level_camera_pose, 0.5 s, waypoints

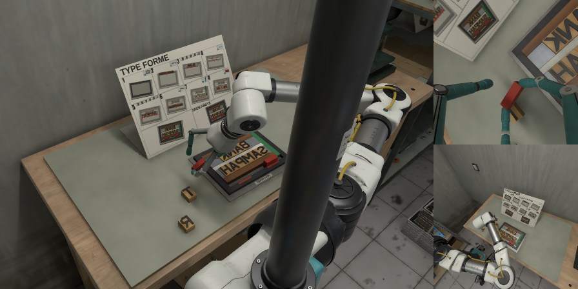R -17 749 753, -41 86 30, 69 50 -52, 53, tips 0 -32 200, 29 16 200, -29 16 200. Base. Camera 854, 4 67 74, 100 -5 0
R496687438459586530569550448053t500500500i500500500m500500500 B500500500

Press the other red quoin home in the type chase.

R521687442467587537556550434038i483498496m517497496
